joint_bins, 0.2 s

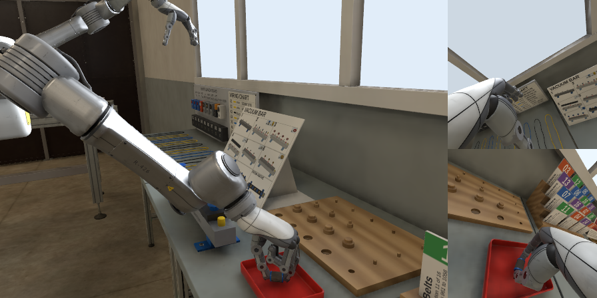R joints 14 91 -60 82 39 -26 90, 474 -794 10, 0 0 -100, 68 -73 0, 11, tips 16 32 134, 16 69 135, 7 48 67, -11 46 60. L joints 111 37 -67 69 -102 90 -124, 674 -30 506, 0 0 -100, -100 0 0, 104, tips 9 10 133, 25 -112 135, 6 -113 135, -11 -113 131. Torso joints 755. Camera 85 -1242 415, 51 82 -24, 84 -54 -5

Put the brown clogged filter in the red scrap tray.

127 127 128 127 127 128 129 0 128 128 128 128 128 128 128 128 128 128 128 128 128 128 128 128 128 128 128 255 128 128 128 128 128 128 128 128 128 128 128 128 128
